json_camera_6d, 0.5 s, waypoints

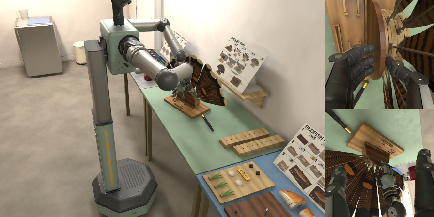R 143 -101 1715, 6 36 93, -99 -5 9, 126, tips 0 -72 147, 23 74 148, 0 72 147, -23 76 146. L 181 -141 2013, 26 67 69, 74 -60 31, 15, tips 0 17 145, 23 -16 146, 0 -16 147, -23 -16 146. Base. Camera 1120, 1 -84 -54
{"right": {"position": [0.143, -0.101, 1.715], "rotation": [-0.082, 0.930, -0.359, -0.995, -0.054, 0.086], "gripper": 0.126, "thumb": [0.000, -0.072, 0.147], "index": [0.023, 0.074, 0.148], "middle": [0.000, 0.072, 0.147], "ring": [-0.023, 0.076, 0.146]}, "left": {"position": [0.181, -0.141, 2.013], "rotation": [-0.625, -0.432, 0.650, 0.738, -0.600, 0.310], "gripper": 0.015, "thumb": [0.000, 0.017, 0.145], "index": [0.023, -0.016, 0.146], "middle": [0.000, -0.016, 0.147], "ring": [-0.023, -0.016, 0.146]}, "base": [0.000, 0.000, 0.000]}

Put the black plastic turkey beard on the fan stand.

{"right": {"position": [0.147, -0.099, 1.717], "rotation": [-0.075, 0.926, -0.370, -0.996, -0.050, 0.078], "gripper": 0.126, "thumb": [0.000, -0.073, 0.144], "index": [0.023, 0.071, 0.146], "middle": [0.000, 0.072, 0.146], "ring": [-0.023, 0.072, 0.146]}, "left": {"position": [0.182, -0.146, 2.010], "rotation": [-0.625, -0.432, 0.650, 0.738, -0.600, 0.310], "gripper": 0.016, "thumb": [0.000, 0.017, 0.145], "index": [0.023, -0.016, 0.146], "middle": [0.000, -0.016, 0.146], "ring": [-0.023, -0.016, 0.146]}, "base": [0.000, 0.000, 0.000]}
